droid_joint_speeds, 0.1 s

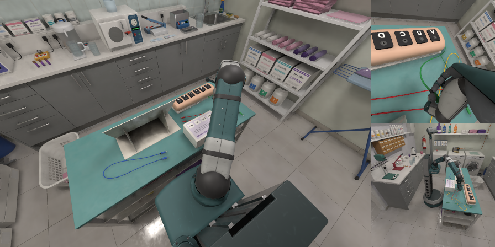R joints 44 51 73 43 13, 525 -416 133, -20 37 -91, 52 -74 -42, 0, tips 18 36 105, 19 55 108, 6 45 62. Torso joints 668. Base. Head -31 53. Camera 4 134 812, 52 -31 -80, -51 -86 0

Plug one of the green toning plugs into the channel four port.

[-0.33, 0.08, -0.15, 0.47, 0.46, 1.00, 0.000, 0.000, 0.000, 0.000, 0.000, 0.000, 0.000, 0.000, 0.000, 0.000, 0.000, 0.000, 0.00, 0.00, 0.00]
